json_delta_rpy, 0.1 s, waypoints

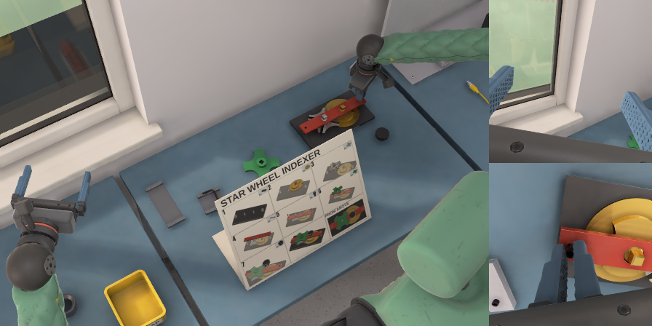R 775 -406 63, 1 0 -100, -39 92 -1, 9. L 661 534 537, 82 -57 -7, -57 -81 -10, 110. Base. Camera -133 554 1647, 47 -27 -84, -52 -85 -1

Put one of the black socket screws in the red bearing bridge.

{"right": {"position": {"x": -0.2, "y": -0.8, "z": -4.7}, "rotation": {"roll": -0.1, "pitch": 0.0, "yaw": -0.1}, "grip": 0.00}, "left": {"position": {"x": 0.0, "y": 0.2, "z": -0.2}, "rotation": {"roll": 0.0, "pitch": -0.1, "yaw": 0.0}}, "base": {"forward": 0.1, "left": 0.6, "turn_left": 0.0}}
